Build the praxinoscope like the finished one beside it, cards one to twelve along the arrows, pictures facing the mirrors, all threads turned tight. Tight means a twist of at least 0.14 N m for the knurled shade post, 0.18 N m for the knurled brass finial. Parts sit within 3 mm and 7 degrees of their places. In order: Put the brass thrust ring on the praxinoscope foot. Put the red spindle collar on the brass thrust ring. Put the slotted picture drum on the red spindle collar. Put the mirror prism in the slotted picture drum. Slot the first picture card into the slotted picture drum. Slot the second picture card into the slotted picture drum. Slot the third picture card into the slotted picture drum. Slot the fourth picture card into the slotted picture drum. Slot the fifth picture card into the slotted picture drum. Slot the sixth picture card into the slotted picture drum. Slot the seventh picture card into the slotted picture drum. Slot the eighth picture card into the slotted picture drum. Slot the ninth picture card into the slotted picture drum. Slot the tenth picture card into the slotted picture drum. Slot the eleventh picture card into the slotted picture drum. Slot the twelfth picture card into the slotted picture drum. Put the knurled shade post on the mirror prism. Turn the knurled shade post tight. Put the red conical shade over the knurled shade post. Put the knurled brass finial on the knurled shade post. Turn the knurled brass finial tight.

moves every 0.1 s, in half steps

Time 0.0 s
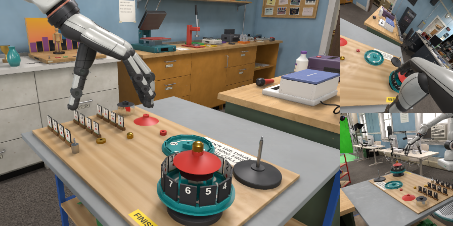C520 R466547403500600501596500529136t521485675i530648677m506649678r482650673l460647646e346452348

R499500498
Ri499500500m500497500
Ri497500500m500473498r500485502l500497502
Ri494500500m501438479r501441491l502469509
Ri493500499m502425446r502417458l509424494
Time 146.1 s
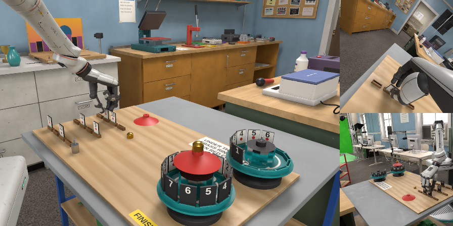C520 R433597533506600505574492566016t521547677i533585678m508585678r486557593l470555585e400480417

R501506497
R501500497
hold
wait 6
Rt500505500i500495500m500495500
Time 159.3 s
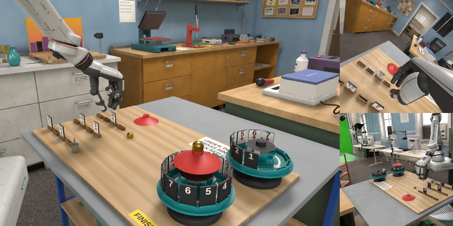C520 R440583501506600506570492571016t522548677i534585678m509585678r486557594l470555585e401460389

R392508508501502502500
R395508509498504501500
R397508510
R393508510499502503500
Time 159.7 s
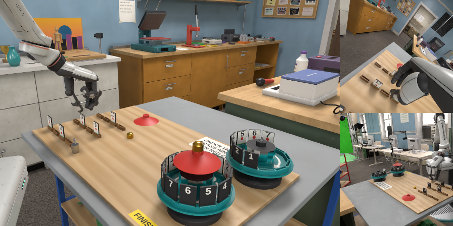C520 R417585504507600506572491569016t522548677i534585678m509585678r486557594l470555585e394461392

R395508509501502502500
R397508510501502502500
R397508510499502503500
R402512510498504501500
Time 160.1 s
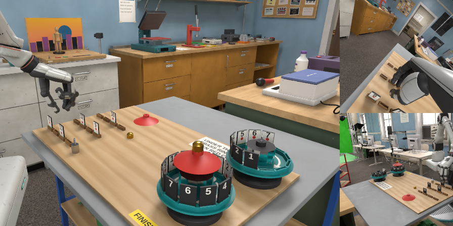C520 R394587506506600506574491567016t522548677i534585678m509585678r486557594l470555585e385463396

R420522507
R458540501
R490544498
R504534498
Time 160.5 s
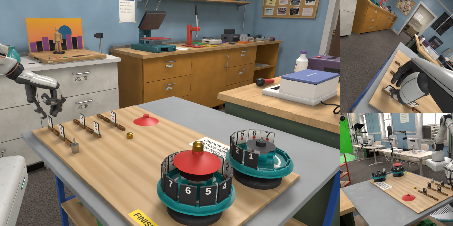C520 R382595507507600505575492566016t522548677i534585678m509585678r486557594l470555585e379468401

R504518500
R504510498501500502500
R501506497
hold
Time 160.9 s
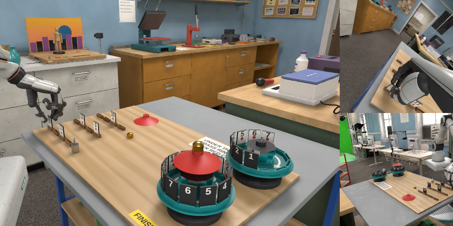C520 R382598507506600505575492566016t522548677i534585678m509585678r486557594l470555585e379469403

hold
hold
Rt500505500i500494500m500495500
hold
R502498499t500505500i499494500m500494500
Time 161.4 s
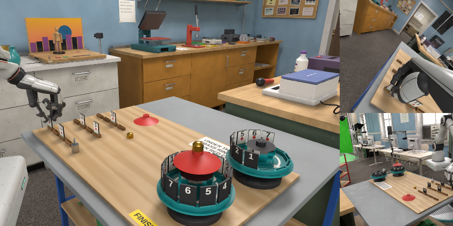C520 R382598507506600505574492566007t522552677i534580678m509581678r486557594l470555585e379469403

Rt500505500i499494500m500494500
Rt500505500i500494500m500494500
Rt500501499i500498499m500498499
Rt500504498i499498498r500500499l500500499
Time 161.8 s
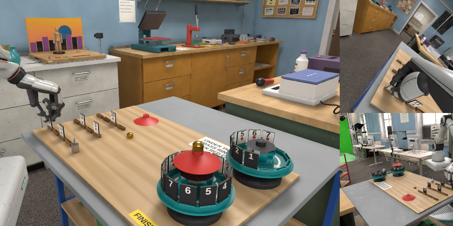C520 R382598507506600505574492566002t522554677i534576679m509577678r486557594l470555585e379469403

Rt500509497i499496498m500498498r500500496l500501497
Rt501511497i499495498m499496498l501501496
Rr500500496l501501496
R501488497i498494498r500500496l501501496
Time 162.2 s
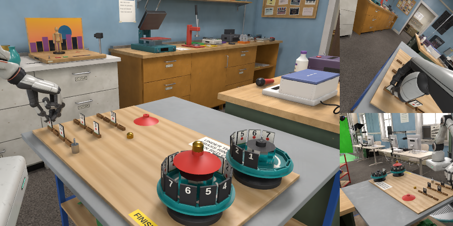C520 R382598507506600505574492566000t522556676i534576678m508577678r486557589l470556580e379469403

R501470497r500500496
R511456495r500501496l500501497
R534454487500502500500r500501496l500501497
R562460477
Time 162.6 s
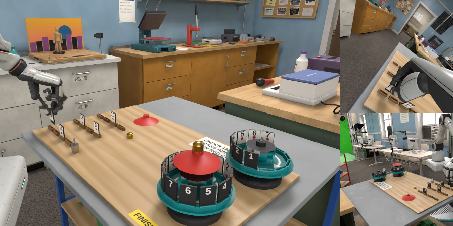C520 R387589505506600506575492566000t521556676i533576678m508577678r486557584l470558576e382465398

R587470469498504501500r499501496l500501497
R599480465
R604484462500504500500
R602484463502506499500r500502499l500501499
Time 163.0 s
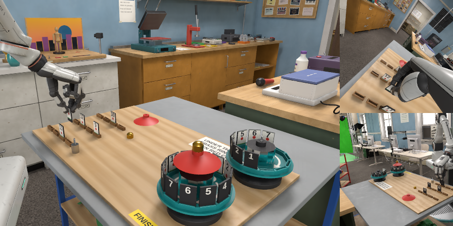C520 R409585498505600505577493564000t521556676i533576678m508577678r486558581l469559573e390460390

R604482462
R602482461499504498500
R603482460499506498500r499502499
R602482463
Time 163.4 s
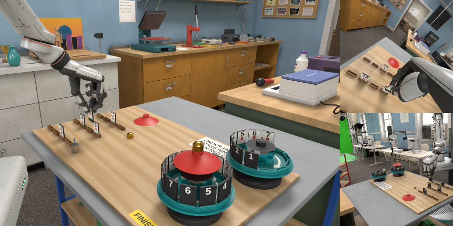C520 R432581490505600505579493561000t521556676i533576678m508577678r486561580l469560573e396456382

R602482463499504498500
R602484461499504498500
R600482462499506498500
R601482464
